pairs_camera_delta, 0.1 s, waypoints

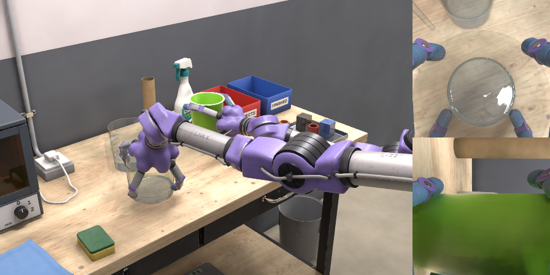R -8 -62 1769, -74 -14 66, 38 -90 23, 154, tips 0 -83 179, 96 0 179, 0 90 179, -78 0 179. L -164 99 1473, -17 50 85, 47 -71 52, 151, tips 0 87 179, 78 -2 179, 1 -84 179, -84 0 179. Camera 1709, -1 -90 -44

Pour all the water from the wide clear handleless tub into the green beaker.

R: position x=+0 y=+0 z=+0 grip=-43 thumb thumb_x=+0 thumb_y=+19 thumb_z=+0 index index_x=-34 index_y=+0 index_z=+2 middle middle_x=+0 middle_y=-33 middle_z=+0 ring ring_x=+33 ring_y=+0 ring_z=-4 | L: position x=-1 y=+0 z=+1 rotation rx=+0.3 ry=-0.1 rz=+0.4 grip=-15 thumb thumb_x=+0 thumb_y=-23 thumb_z=+0 index index_x=-23 index_y=+5 index_z=-1 middle middle_x=-4 middle_y=+34 middle_z=-2 ring ring_x=+35 ring_y=+0 ring_z=-2
